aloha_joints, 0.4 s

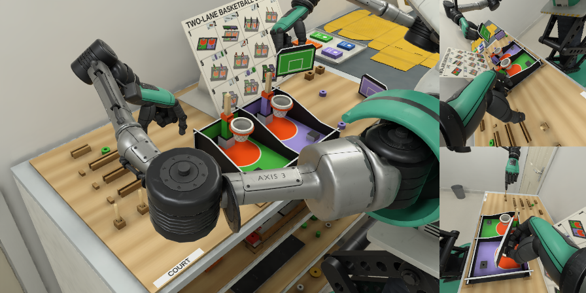R joints 79 46 -56 91 115 -85 -13, 461 -104 223, -42 18 -89, 39 92 0, 10, tips 15 29 124, 15 63 125, 7 45 63, -10 43 56, -22 42 51. L joints 97 64 -82 82 126 -94 -75, 473 304 185, -6 1 -100, 13 99 0, 50, tips 15 -2 125, 15 -91 125, 6 -44 74, -10 -41 65, -22 -39 60. Torso joints 256. Base. Camera -109 700 707, 57 -54 -62, -69 -72 0
[1.695, 1.124, -1.432, 1.424, 2.202, -1.637, -1.305, 0.52, 0.015, -0.002, 0.125, 0.015, -0.091, 0.125, 0.006, -0.044, 0.074, -0.010, -0.041, 0.065, -0.022, -0.039, 0.060, 1.380, 0.800, -0.969, 1.591, 2.005, -1.490, -0.219, 0.10, 0.015, 0.029, 0.124, 0.015, 0.063, 0.125, 0.007, 0.045, 0.063, -0.010, 0.043, 0.056, -0.022, 0.042, 0.051, 0.256, 0.000, 0.000, 0.000]

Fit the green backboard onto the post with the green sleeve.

[1.694, 1.124, -1.432, 1.424, 2.202, -1.637, -1.305, 0.52, 0.015, -0.003, 0.125, 0.015, -0.090, 0.125, 0.006, -0.044, 0.074, -0.010, -0.041, 0.066, -0.021, -0.039, 0.060, 1.462, 0.595, -1.021, 1.420, 2.000, -1.545, -0.285, 0.00, 0.016, 0.040, 0.121, 0.017, 0.053, 0.122, 0.007, 0.045, 0.063, -0.010, 0.044, 0.055, -0.021, 0.042, 0.051, 0.256, 0.000, 0.000, 0.000]
